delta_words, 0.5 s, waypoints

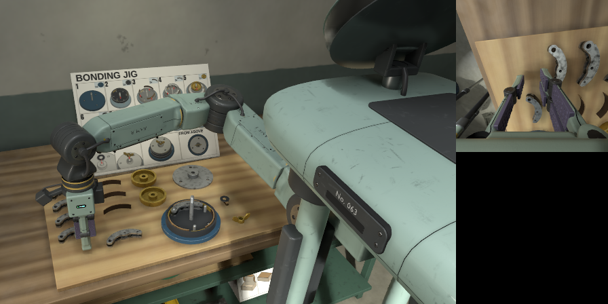R -267 679 701, 0 100 0, -33 0 94, 29. Base. Camera 726, 4 52 85, 100 -8 0

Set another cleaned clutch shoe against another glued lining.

R right 49 up 8 away 27 ccw 2 B500500500
